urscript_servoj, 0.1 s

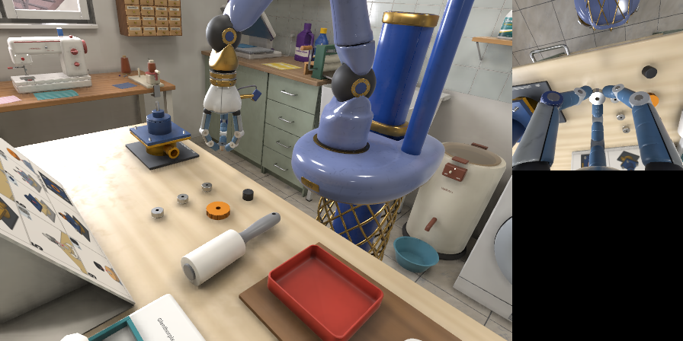R joints 36 12 16 125 -5 43 -66, 387 -129 94, 0 0 -100, 65 76 0, 19, tips 0 -18 146, 15 8 146, -15 8 146. Torso joints 558. Base. Camera 801 448 410, -60 -64 -48, -75 65 6
servoj([0.6274, 0.2173, 0.2791, 2.1903, -0.0947, 0.7436, -1.1499])
rq_move(221)
set_thumb([0.000, -0.018, 0.146])
set_index([0.015, 0.008, 0.146])
set_middle([-0.015, 0.008, 0.146])
set_torso([0.558])
set_base([0.000, 0.000, 0.0000])

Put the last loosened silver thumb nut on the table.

servoj([0.5637, 0.2310, 0.2650, 2.2329, -0.0883, 0.6880, -0.9364])
rq_move(248)
set_thumb([0.000, -0.007, 0.141])
set_index([0.001, 0.000, 0.138])
set_middle([0.000, 0.001, 0.139])
set_base([0.000, 0.000, 0.0002])
